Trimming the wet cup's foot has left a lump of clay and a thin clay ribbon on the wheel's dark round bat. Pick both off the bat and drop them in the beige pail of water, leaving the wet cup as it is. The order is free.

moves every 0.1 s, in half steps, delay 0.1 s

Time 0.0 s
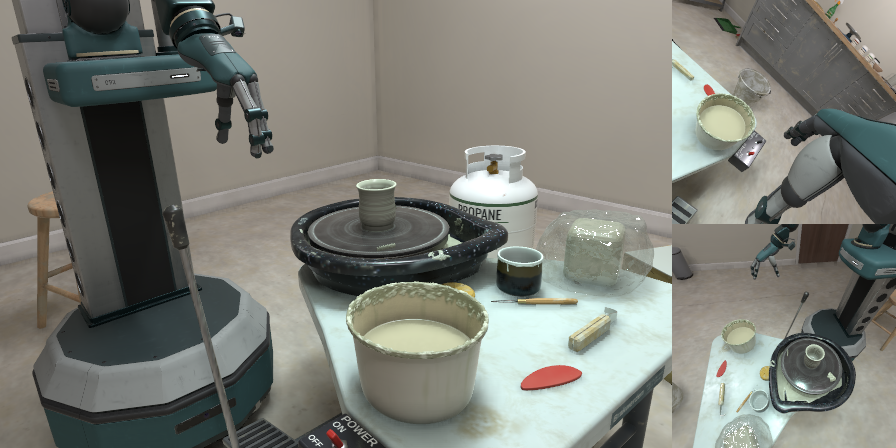C520 R467526418501600501561500420096t515488623i521606624m504606625e415401477

hold
Rm500498500
Ri498500500m500481499
Ri496500500m500456485
Ri495500500m501446462
Rm502461457
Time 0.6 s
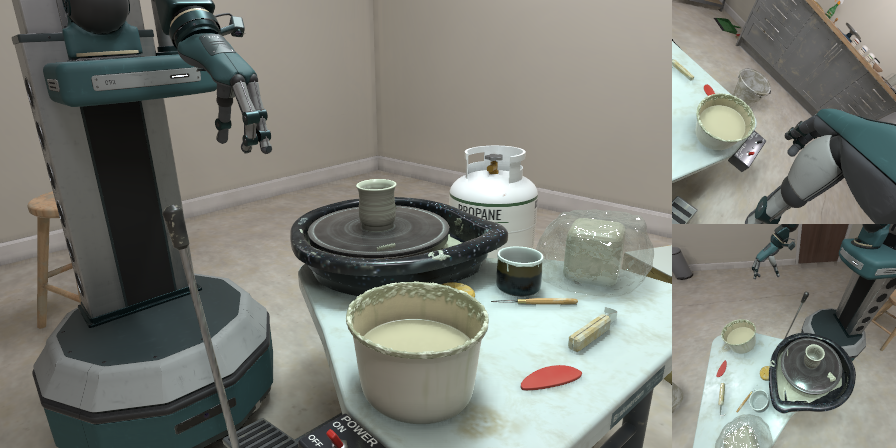C520 R467526418501600501561500420080t515488623i517606624m504560608e415401477

Ri498500500m502484470
Rm501496488
Rm500499493
Rt500501500i500499500
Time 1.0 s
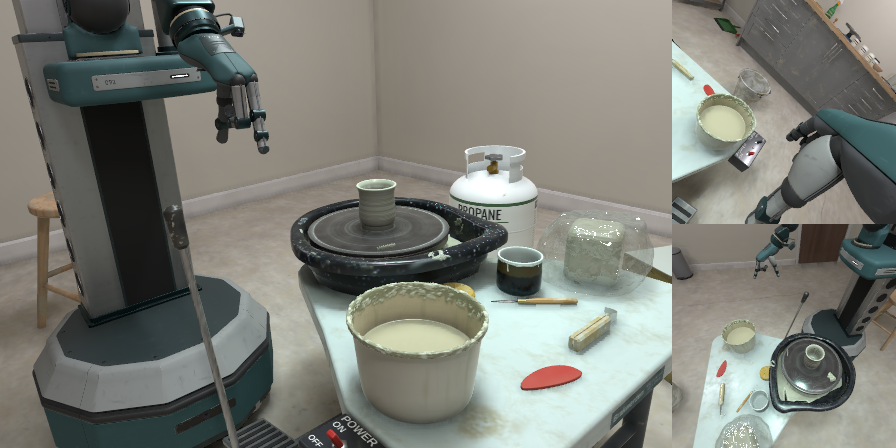C520 R467526418501600501561500420072t515488623i516605624m506544577e415401477

R511510512501500497500t500512501i500489501m500500497
R528528530503500493500t500513501i500487501
R545546547504498492500t500513499i499485495
R557556558505498489500t500511493i500486487
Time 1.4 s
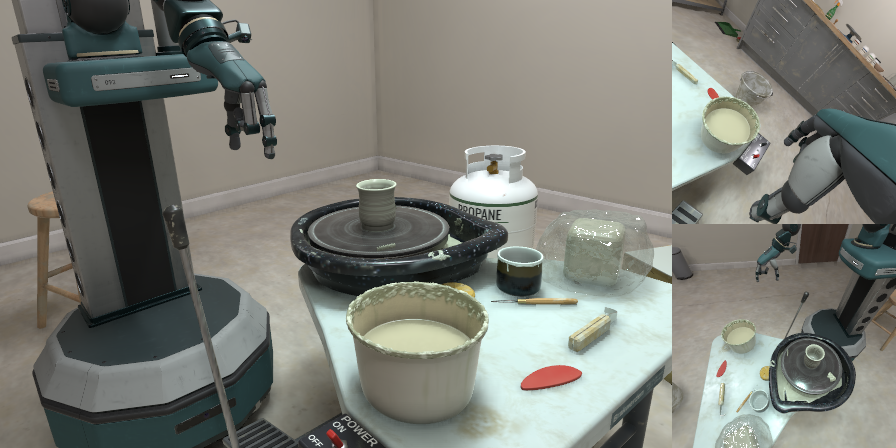C520 R472531423504600502561499421051t515501624i515590624m506544575e420404476

R563560563506498488500t501513485i501487484
R564560565508498487500t500510485i501490489
R564560565508498487500t501511489i501491495
R563560566508498487500t500506497i499502500
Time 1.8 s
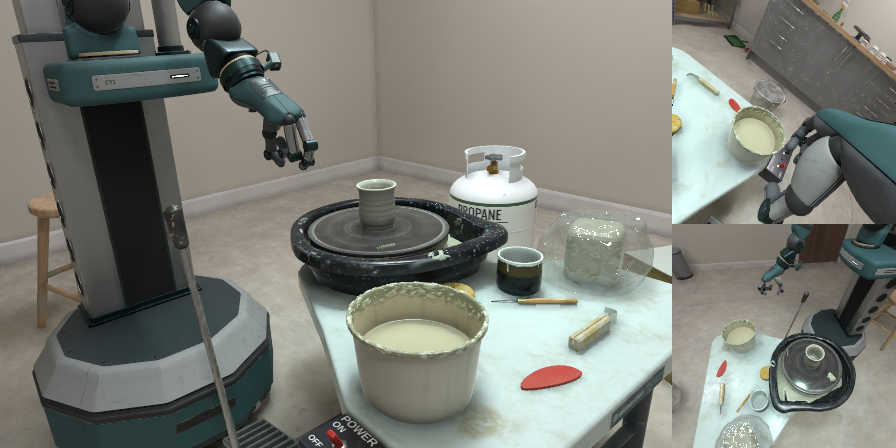C520 R485544436512599507562498422028t516516608i516574608m506544575e432412475

R564560568508498487500t500506498i500497498m500500498
R565560567508498487500i501495499m500499500
R564562565508498487500t501503499i501494499
R564560565509498489500m500500501
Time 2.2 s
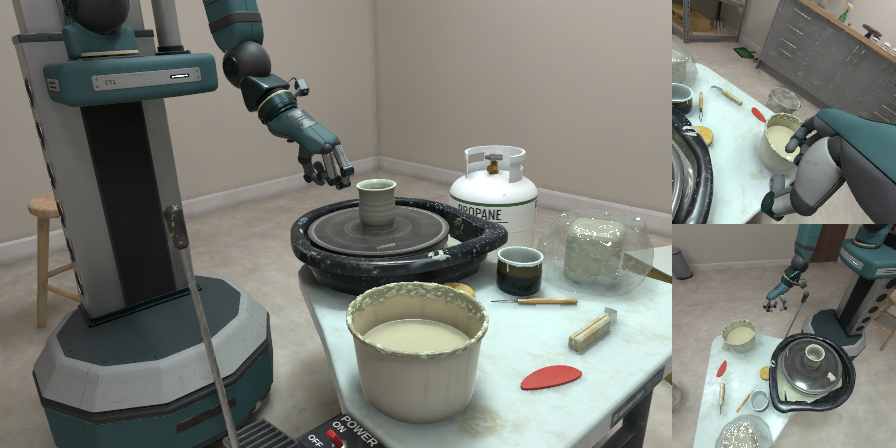C520 R498556449521597514563497422019t516522606i517570607m506543574e444423476

R563560566511498488500
R563560566511498488500i500498500
R559556561509498489500t500506498i501493498m500500497
R552550554509498492500t500501500i500500501m500500499
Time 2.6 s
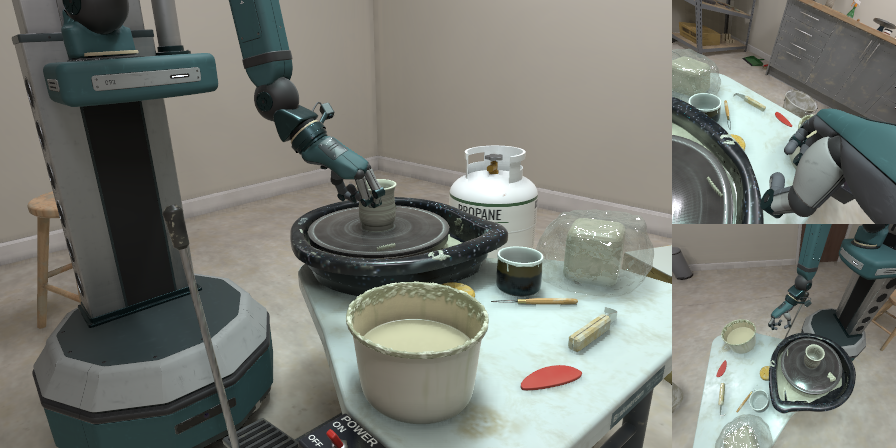C520 R511569462528594521564498423015t517525606i517566607m506543574e456436481

R535534537507500493500m500500501
R515514519t500499501
R503502505
hold
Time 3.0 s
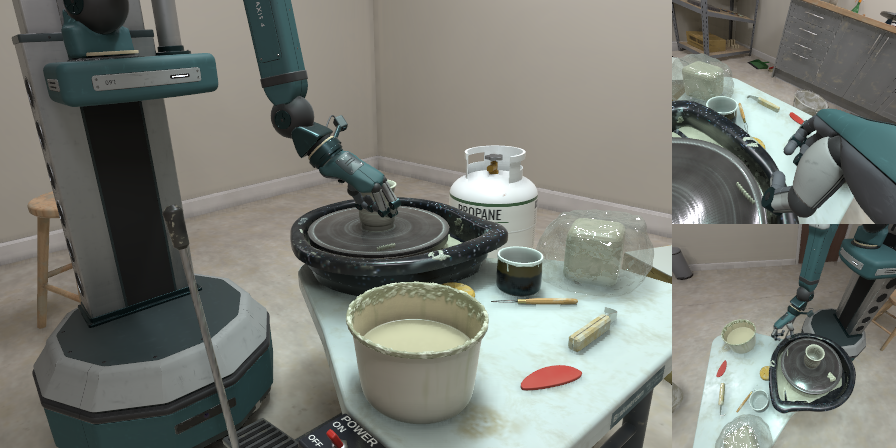C520 R516573467531592524564499423016t517525606i517568608m506543574e459441483

R500500500
R503510508498496501500
R508526519497492502500
R512542528498490504500
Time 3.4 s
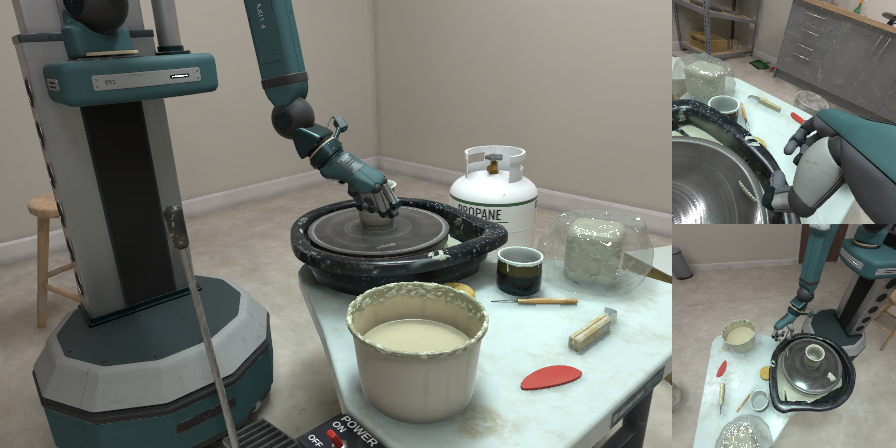C520 R517576469529593524566498425015t517525606i517568608m506543574e460443484

R513552533498488504500
R512556528497490502500
R509556520498492501500
R504546512498496501500
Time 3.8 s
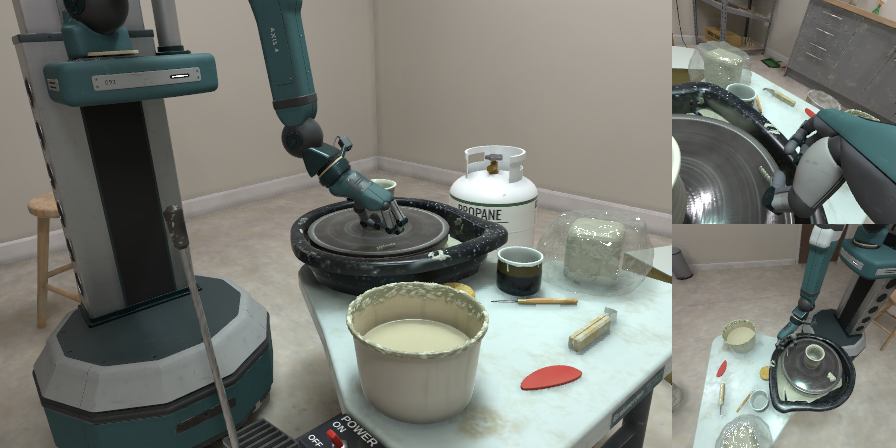C520 R519587474525594524571499430015t517525606i517568608m506543575e464453486

R501534504
R500520500
hold
hold
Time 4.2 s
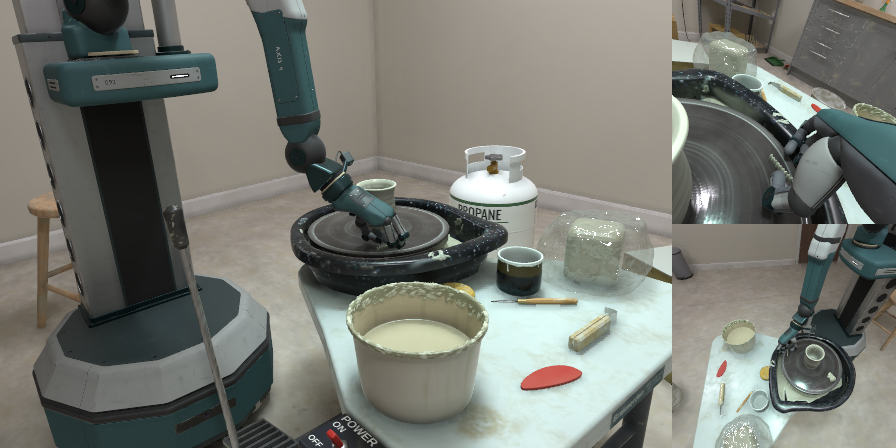C520 R519592475525594524572499430015t517525606i517568608m506543575e466458486

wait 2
R500500500
R500504500
R500510500499500498500
R500512500
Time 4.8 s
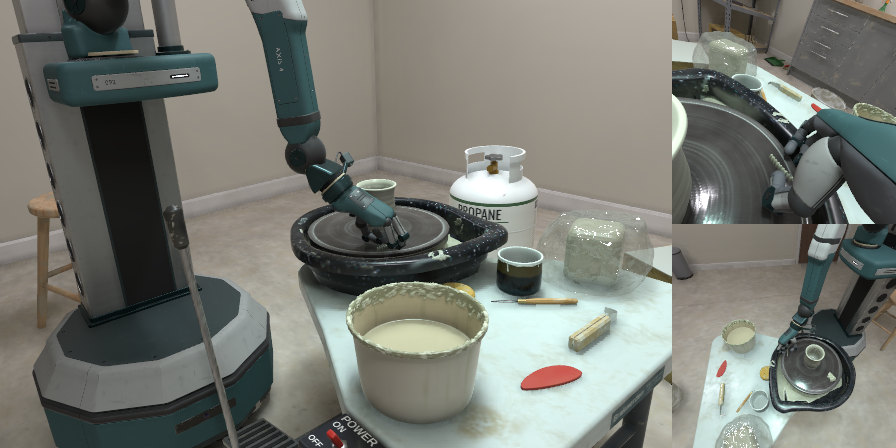C520 R519593475525594524572498430015t517525606i517568608m506543575e466459486

R498512501
R500512500
R500500500
hold
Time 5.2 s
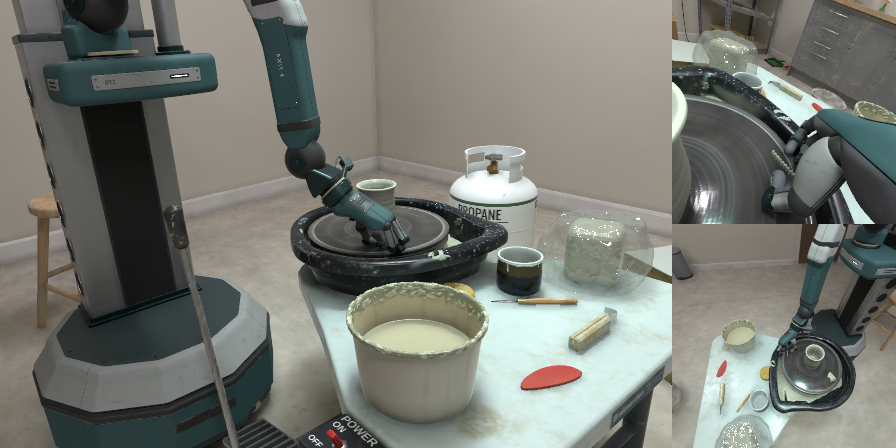C520 R519594475526594524572498430015t518526606i517568608m506543575e466460486

Rt499499501
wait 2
Rt499499500
Rt499500500i500498499
Rt500505500i500494500
hold
Ri501495500
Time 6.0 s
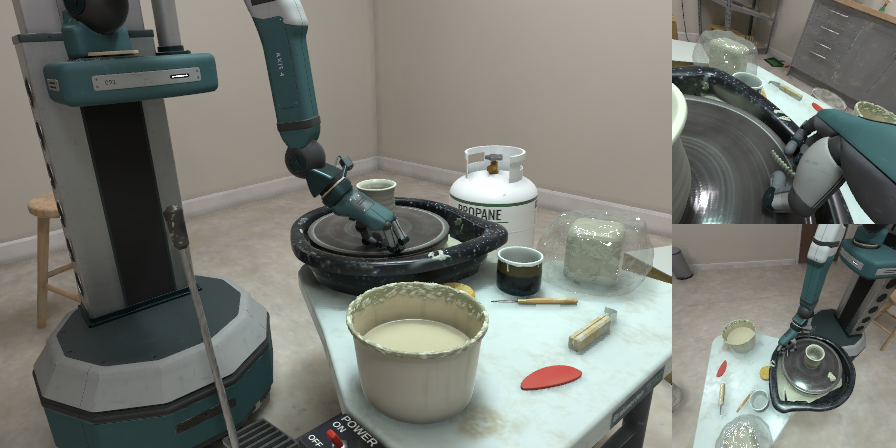C520 R519594475526594524572498430012t517527606i517565608m506543574e466460486

Ri501494500
Rt500502500
Rt500502500i500495500
Rt500503500i500494500
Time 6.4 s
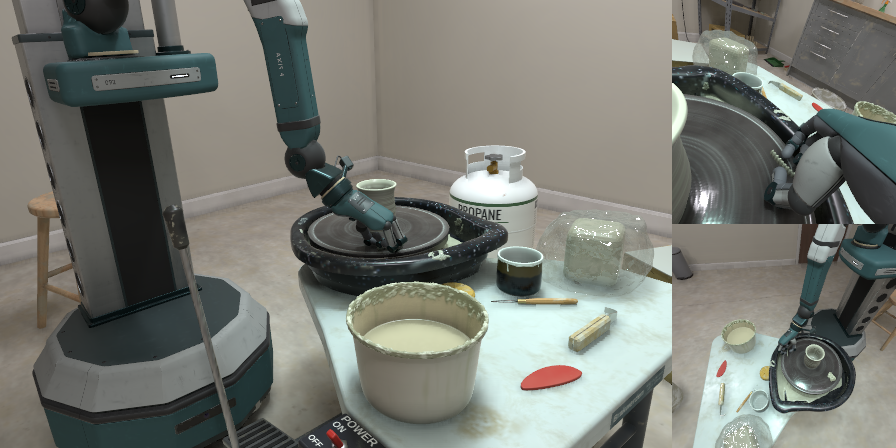C520 R519594475526594524572498430005t517531606i518559608m506543574e466460486

Rt500504500
Rt500504500i501494499
Rt500504500
Rt500503500
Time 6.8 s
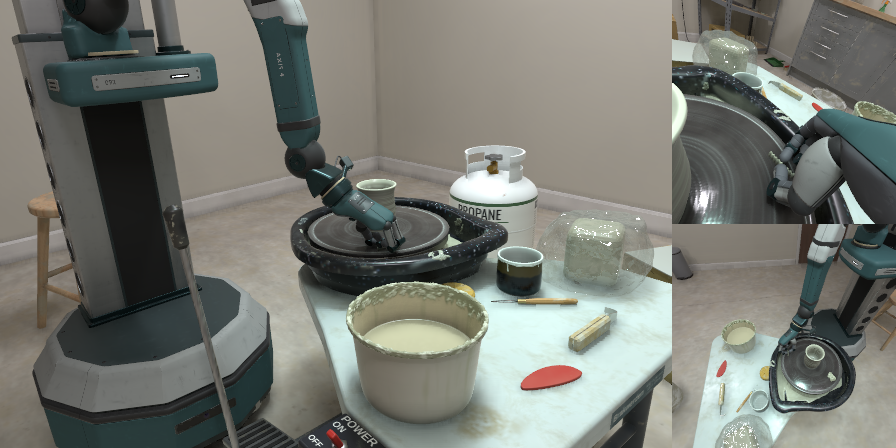C520 R519594475526594524572498430000t518535607i519552608m506543574e466460486

Rt500499500i500499500
Rt500501498i500497498m500500499
Rt501502498i501496498m500500497
hold
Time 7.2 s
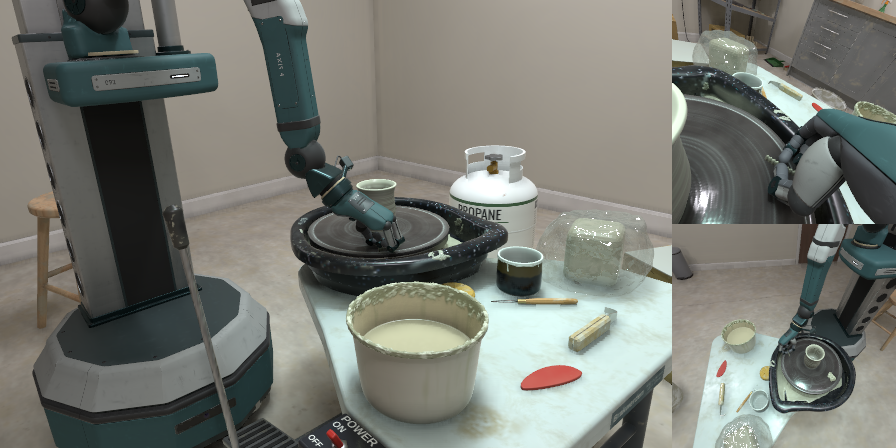C520 R519594475526594524572498430000t517535606i519551608m506543574e466460486

Rt501504499i501496498m500500497
Rm500500497
Rm500500497
Rt500504498m500500497
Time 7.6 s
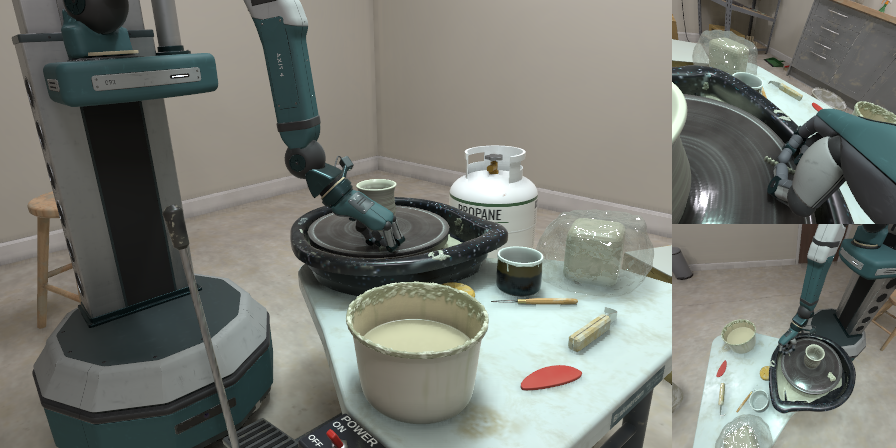C520 R519594475526594524572498430000t518535606i520551608m506543570e466460486

hold
Rm500500497
R500496500
R500488500
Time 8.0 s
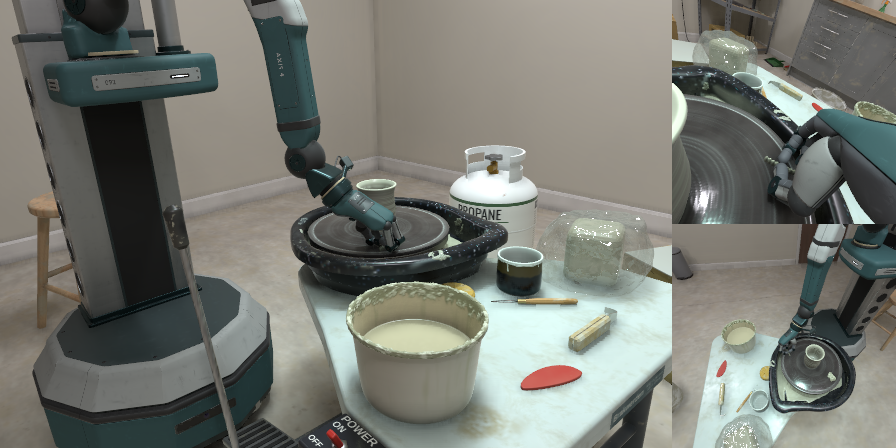C520 R519594475526594524572498430000t518535606i520551608m506544566e466460486

R501480494500502500500m500501499
R500472483500504500500
R502454467500506500500
R503434454498506501500
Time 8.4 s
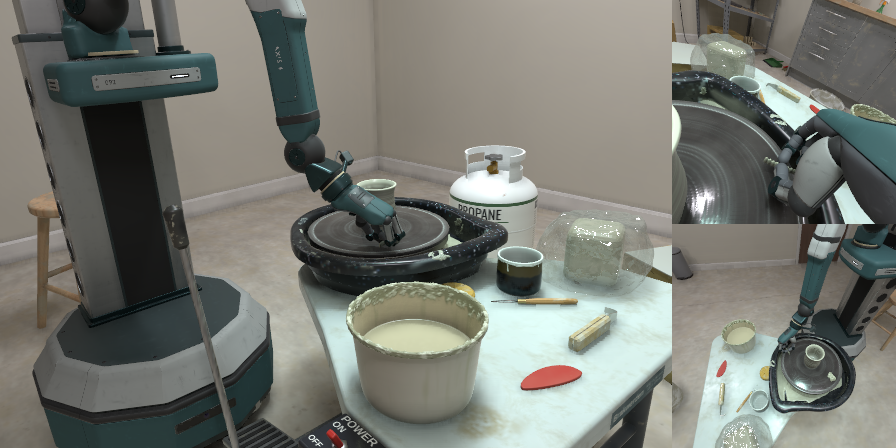C520 R519589472526594523571498429000t517536606i520551608m506544565e464454484

R504430439497506502500
R503440420493504505500
R503462406490502507500
R503482398486500507500
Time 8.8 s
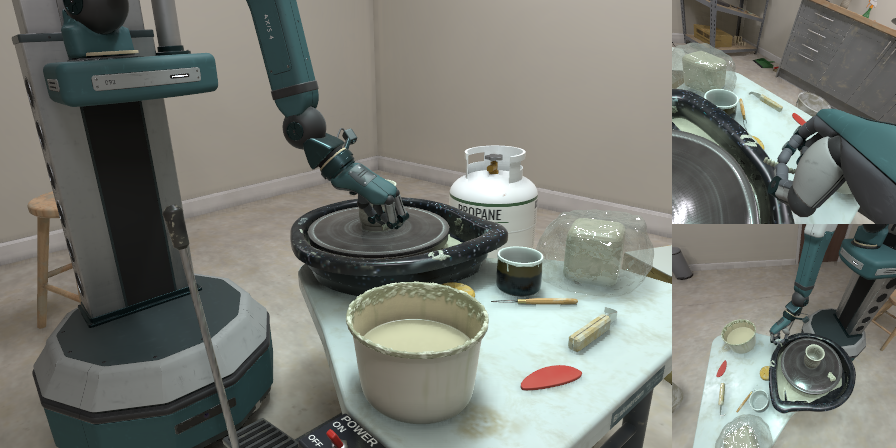C520 R520576458525595519568497427000t517536606i520551608m506544565e459445478

R502494394484498509500
R501498392484496509500
R501498392484496509500
R499500393485496510500
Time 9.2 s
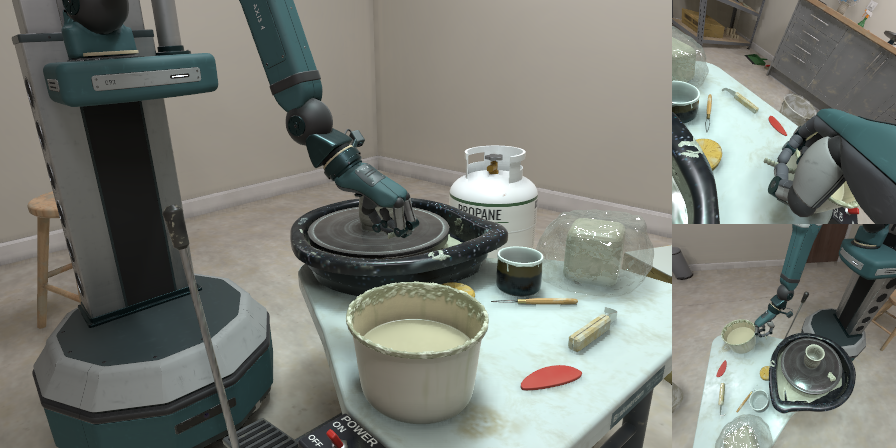C520 R521575437519598509569493428000t517536606i520551608m506544565e455448470

R500498391485494510500
R500500391485494510500
R501504395485494510500
R500516401485494510500
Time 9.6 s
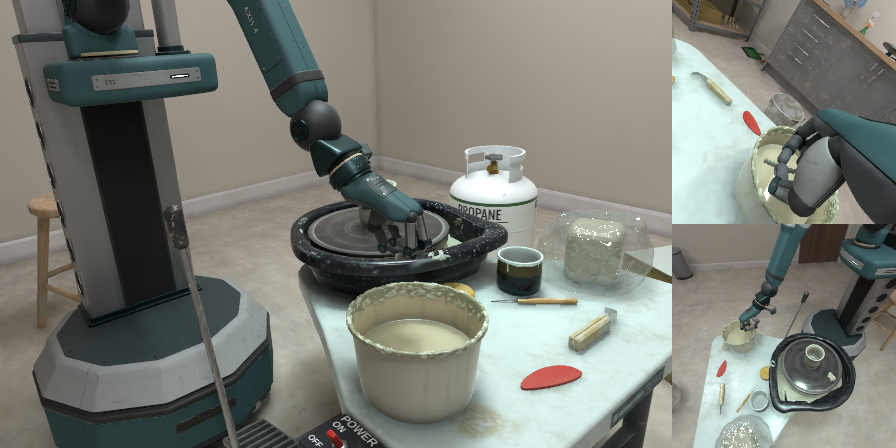C520 R521575415511599499573492432000t517536606i520551608m506544565e451454462

R500528422488494508500
R499542452
R497536478496498501500
R497520492
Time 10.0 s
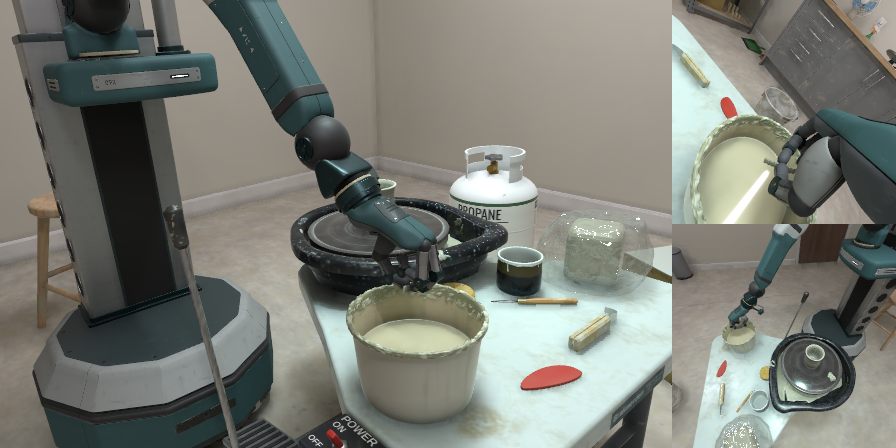C520 R521582401506600494575491435000t517536606i520551608m506544565e450466458

hold
hold
Rt501504499
R499498498t501502499i500498499
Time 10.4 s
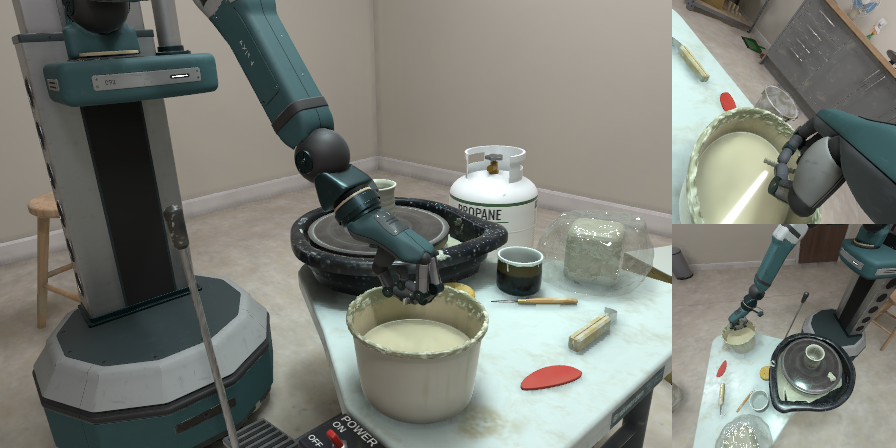C520 R521583400506600493576490435000t517536606i520551608m506544565e450466458

R500496500t500499500i500501500
R500494500t500497500i500502500
R500490500t500495501i500505500
R501472504t499490500i498515500m500499503
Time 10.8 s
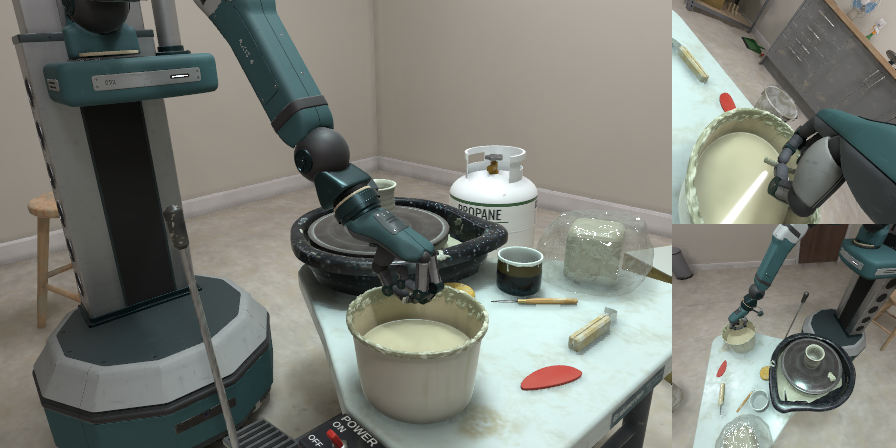C520 R521582400506600492576490435000t517534606i520552608m506544565e450465458

R501454516498496501500t497481504i497522500m500499505
R503444547495488503500t498487500i497519499m500500506
R503446575492480506500t499492500i498512499m500500506
R505458599490474507500t500498498
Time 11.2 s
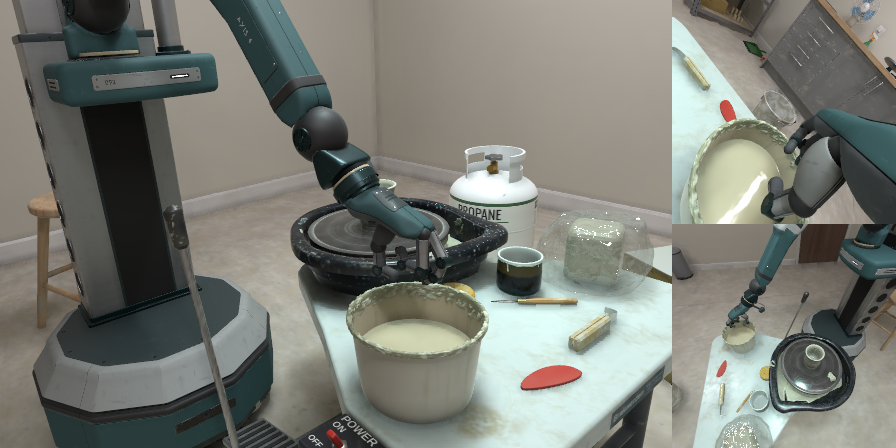C520 R521573406506599490579490440027t515517608i517575608m506544571e451452462

R506472610490470507500
R507484616487468506500m500500501
R509488618487468506500
R507490619489466505500
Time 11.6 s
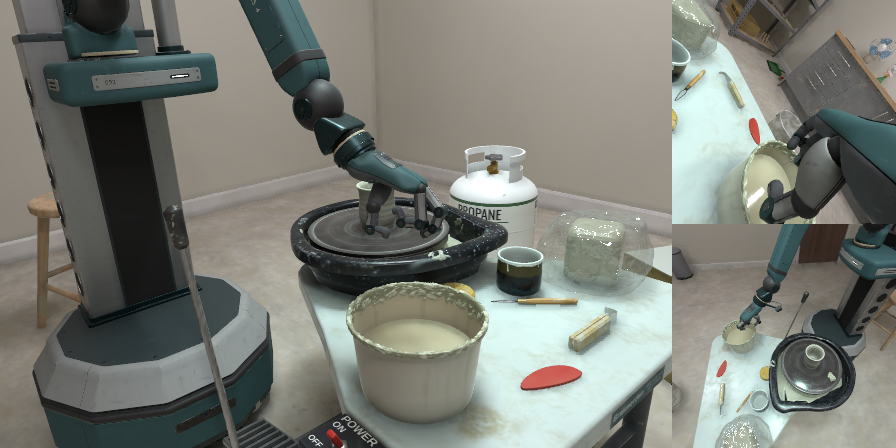C520 R522567428505598483591488460030t515516607i516578607m506543574e454442472

R507490619489466505500
R507492619486466505500
R507492619488464504500
R507492616488466504500
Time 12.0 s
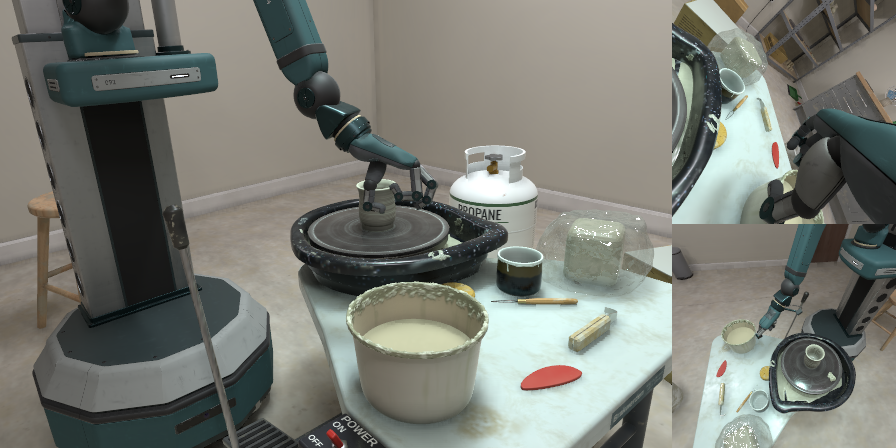C520 R523565452507596475598489484030t515516607i516578607m506543574e457436483

R506492615488466504500
R505492613487464502500
R505492613487464502500
R505492613488466501500
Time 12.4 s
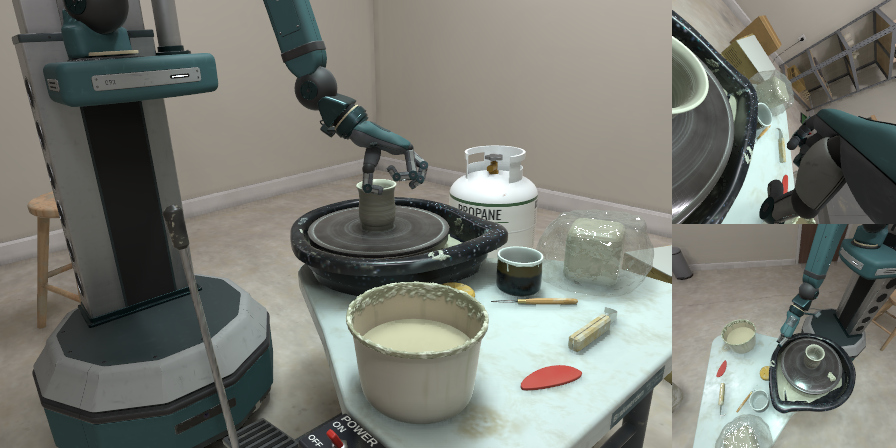C520 R524563474512594467599490510030t515516607i516578607m506543574e459433495

R506492610488466501500
R503492610487464499500
R503492610487464499500
R503492610487466499500
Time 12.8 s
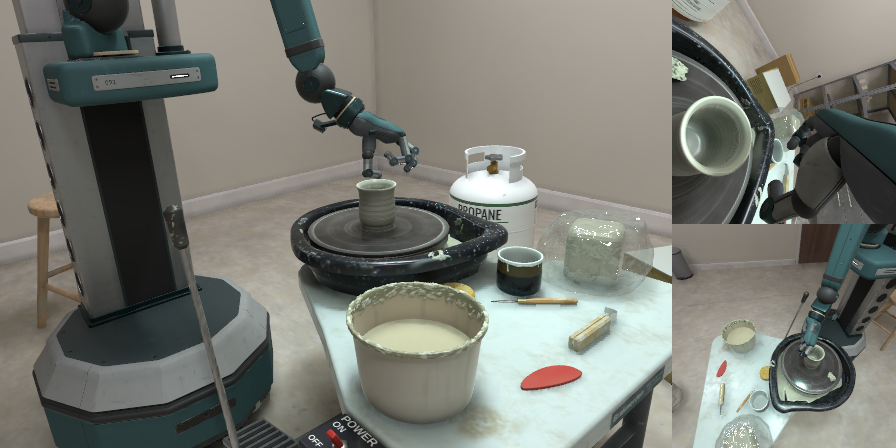C520 R525561496521590463593493535030t515516607i516578607m506543574e460430507

R505494609489466498500
R503502610488466496500
R503512610488464496500
R502530605488466496500
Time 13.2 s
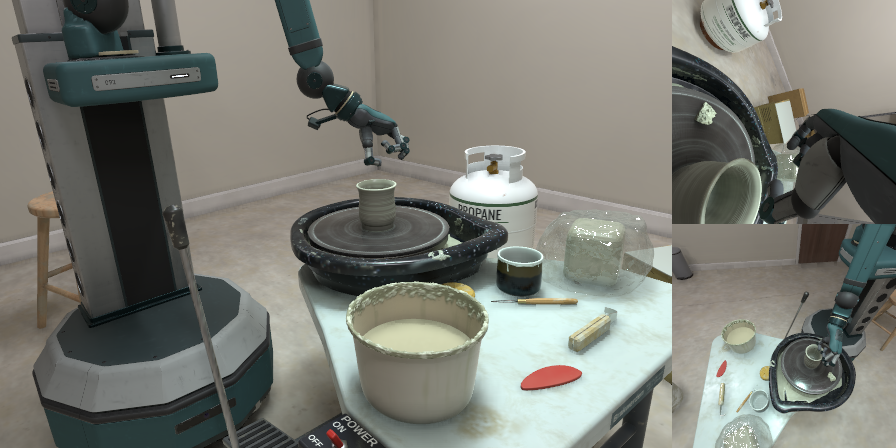C520 R527561518532586461582496558030t515516607i516578607m506543574e461431519

R502550594489470498500
R501564565493480497500
R501564536496490498500
R499542516
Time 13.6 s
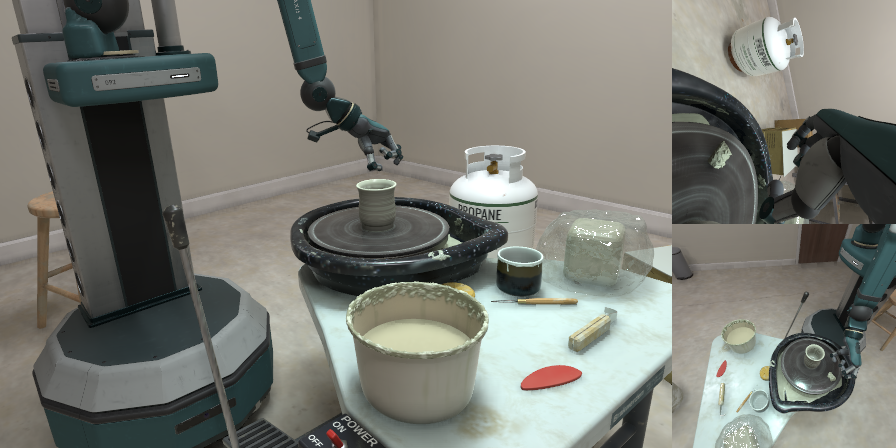C520 R527571534540583461570499571030t515516607i516578607m506543574e465442527

hold
hold
R498500501
R500502500503502501500
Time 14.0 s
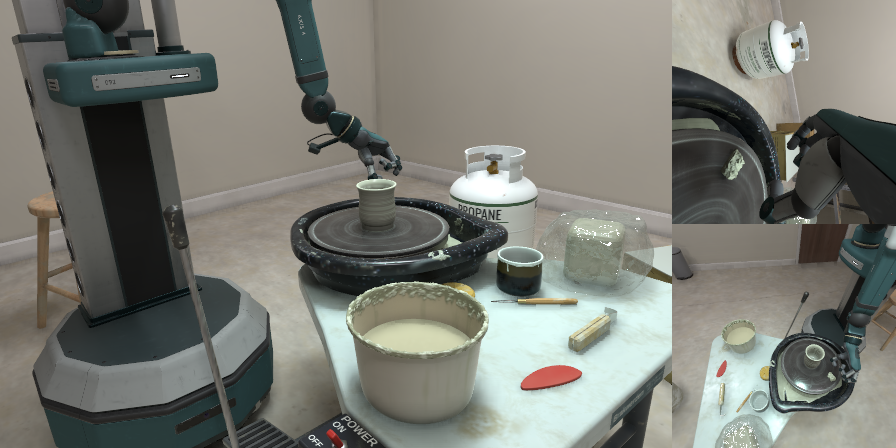C520 R527575535541583462569499572030t515516607i516578607m506543574e466444528

R500502500507508503500
R501504497513514505500
R501506497517520507500
R501508497521522510500
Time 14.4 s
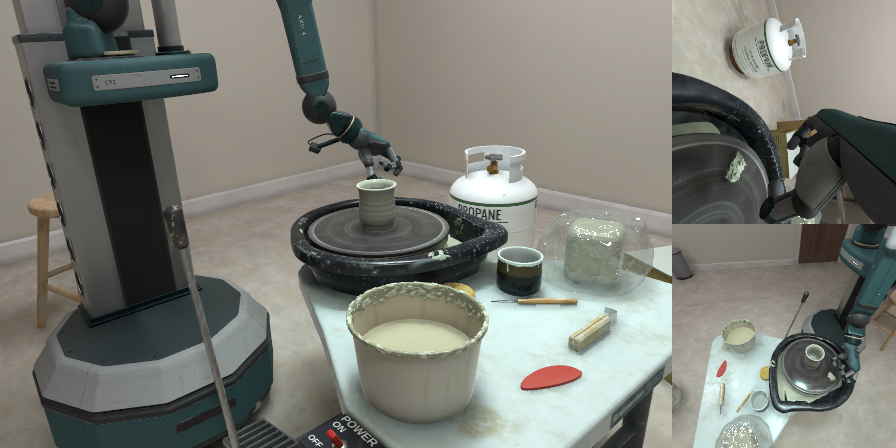C520 R527576535536586465574496567030t515516607i516578607m506543574e466445527

R501506497523524509500
R501506497523526509500
R501508497524526510500
R501510497523526509500
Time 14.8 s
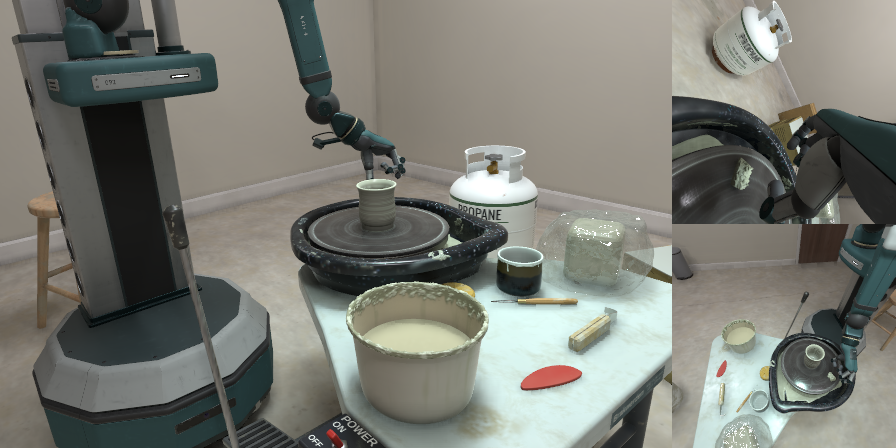C520 R527578535525593474585492552030t515516607i516578607m506543574e466445526

R502510496523526509500
R499510496523526509500
R499510496521526510500
R499510496521526510500
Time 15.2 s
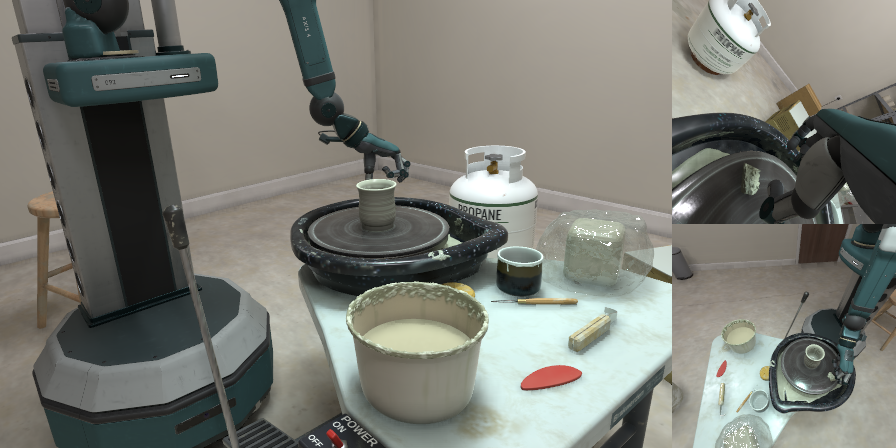C520 R527580534515598486594490533030t515516607i516578607m506543574e467446525

R499510496522526507500
R499512496522528507500
R499514496520528508500
R499516496520528508500
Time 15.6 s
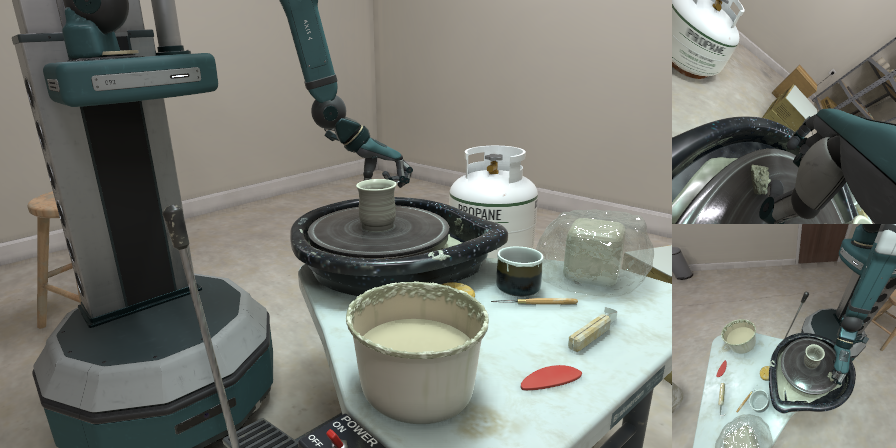C520 R526583534508600500599492513030t515516607i516578607m506543574e468448524

R499518496520528508500
R499522496520528508500
R499526496517526507500
R498532497516522506500
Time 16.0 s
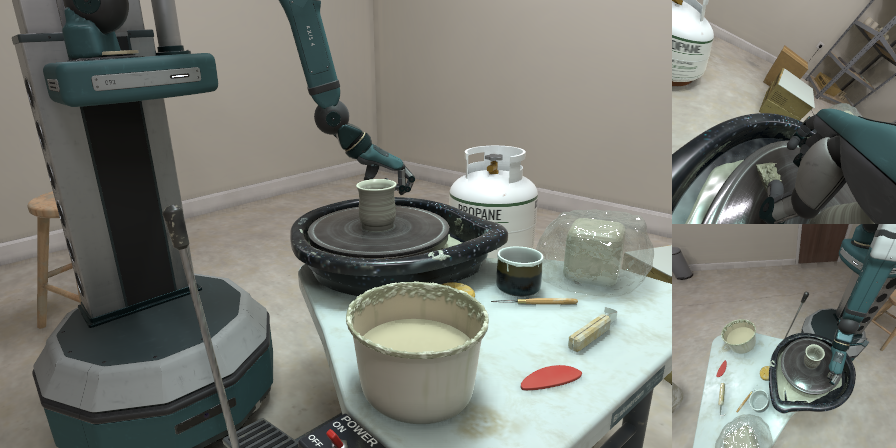C520 R526587534503599513600498493030t515516607i516578607m506543574e469452523

R501532497509514503500
R499530498
R500518500
R499508498
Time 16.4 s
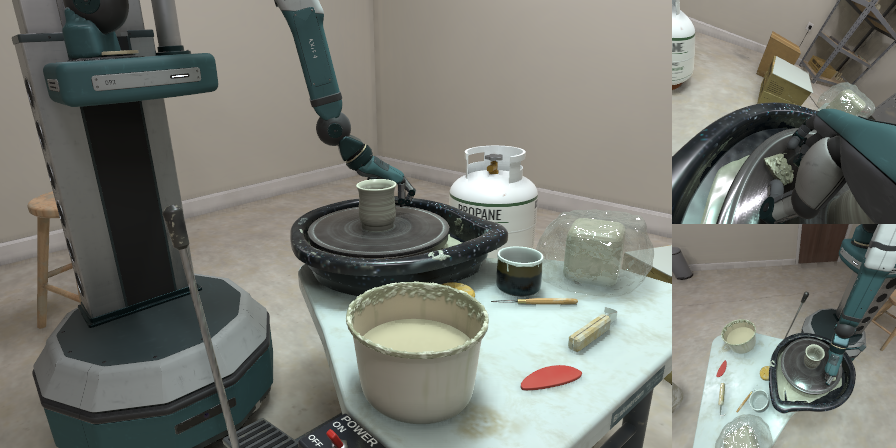C520 R526593534502598519599501484030t515516607i516578607m506543574e470458522

hold
hold
Rt501504499i500495500
Rt501505499
Ri501495500
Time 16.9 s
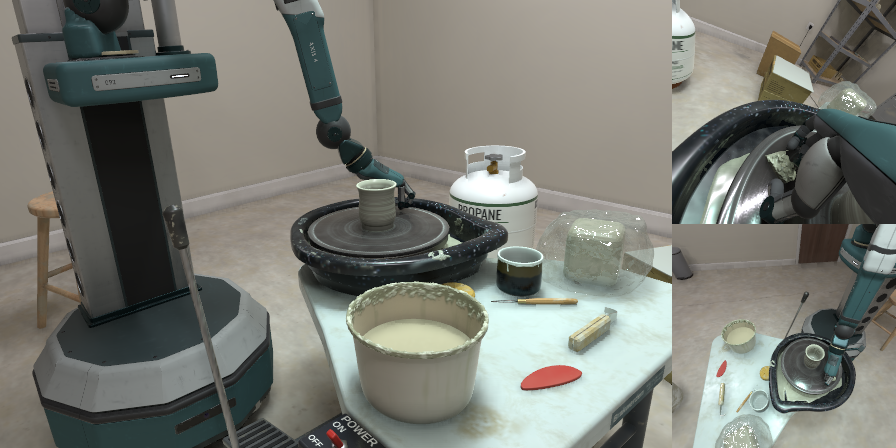C520 R526594534502598519599501485025t516519606i516574607m506543574e470458522

Rt501504500i501495500
Ri501495500
Ri500495500
Rt500501500i500495500
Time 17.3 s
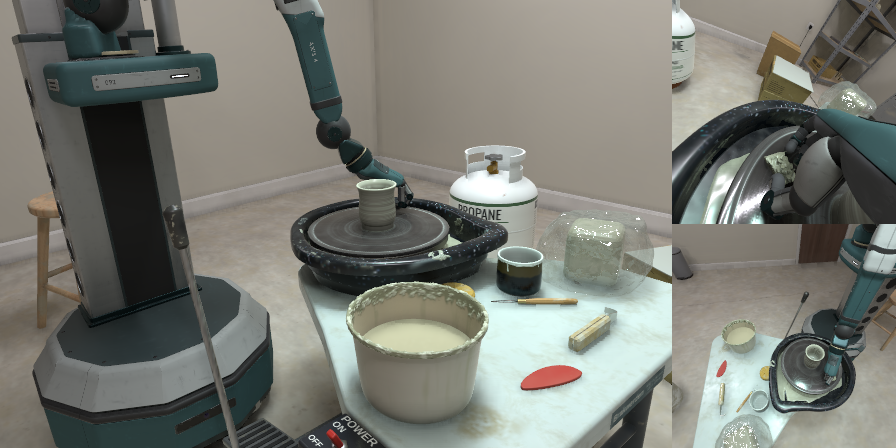C520 R526593534502598519599501485018t517523606i517569608m506543574e470458522

Rt500499500i500499500
Rt500502499i500499499m500500499
Rt500505498i501497498m500500497
Ri501496498
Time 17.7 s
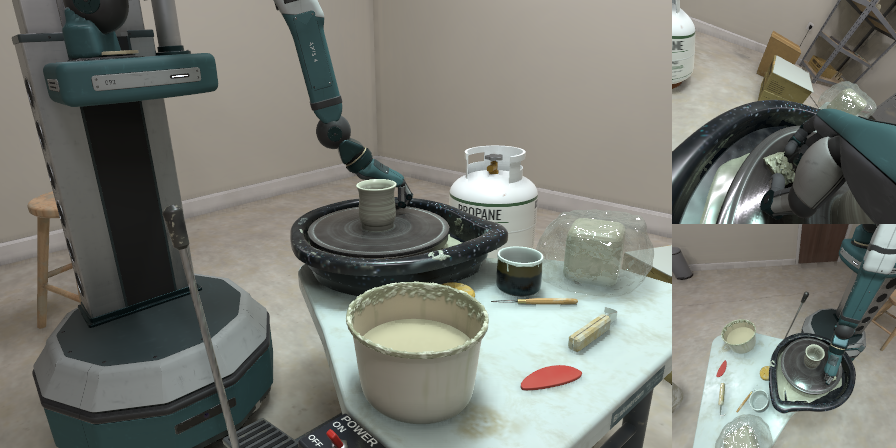C520 R526593534502598519599501485016t517524606i517567607m506543573e470458522

Rt501505499i501495499m500500497
Rm500500497
Rt500505499i500495499m500500497
Rm500500497
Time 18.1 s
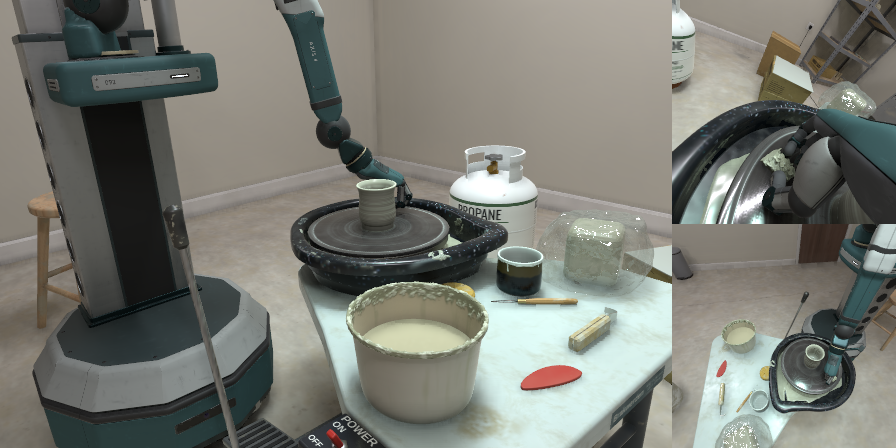C520 R526593534502598519599501485014t517526606i518566607m506544569e470458522

Ri501494498m500500497
R500494500t501504498m500500497
R500486500
R501472502m500501497
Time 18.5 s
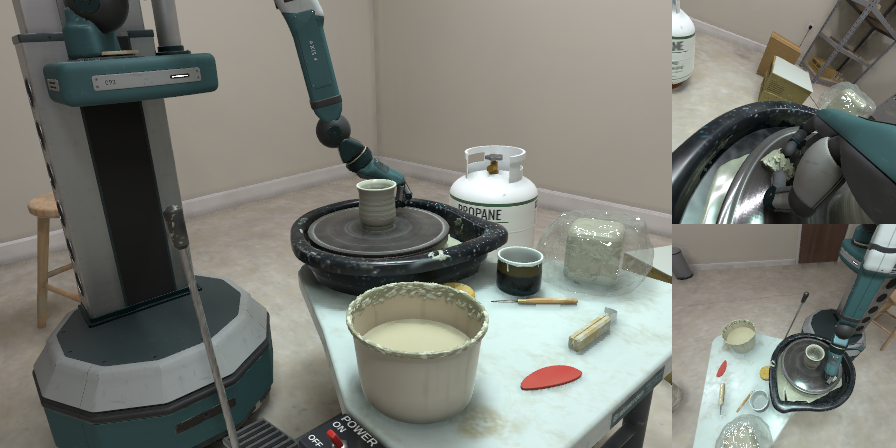C520 R526592534502598519599501485013t517527606i518566607m506544565e470456522

R502456499
R508428490500502500500
R513408476500506500500
R525408456500510500500
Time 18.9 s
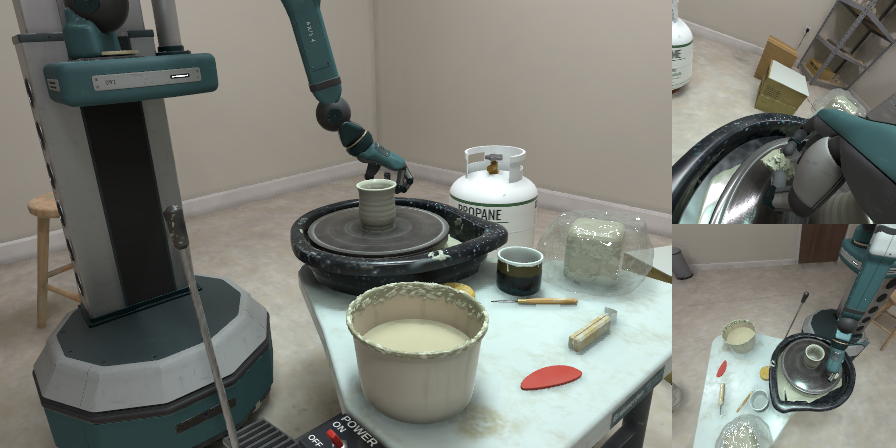C520 R527578531503598519598501483014t517527606i518566607m506545563e467444521

R533420436500514500500
R541442416499516503500
R542462403498518501500
R535478393500520500500
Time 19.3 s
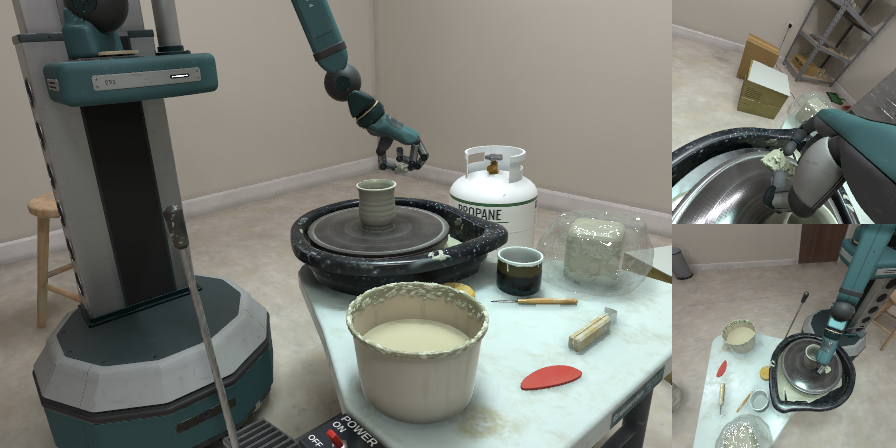C520 R535566516504598518596501472014t517527606i518566607m506545563e464436512

R524486386500522500500
R510490381500522500500
R500494381500520500500
R491498382500520500500
